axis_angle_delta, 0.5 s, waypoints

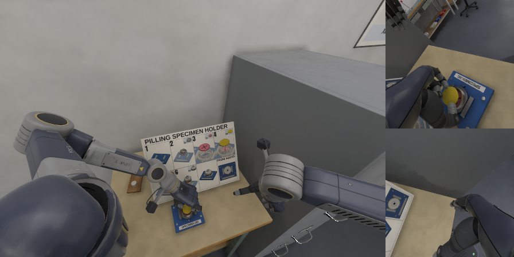R 408 -18 182, 2 46 -89, 52 -76 -39, 96, tips 15 -12 123, 21 106 124, 4 106 125, -13 107 122, -28 104 102. L 317 182 35, 0 0 -100, -27 96 0, 19, tips 16 -23 107, 17 -69 107, 6 -44 66, -10 -41 59, -21 -40 54. Base. Camera 109 42 652, 69 38 -62, 48 -88 0

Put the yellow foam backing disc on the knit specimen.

right position: 0.0 0.0 0.0
left position: 0.0 0.1 -0.8; rotation: -0.10 -0.92 -0.39 0.1; gripper: 1.6; thumb: 0.0 -0.2 -0.1; index: 0.1 0.4 -0.1; middle: 0.0 0.0 0.0; ring: 0.1 0.0 0.0; little: 0.0 0.0 0.0
base: 0.0 0.0 0.0
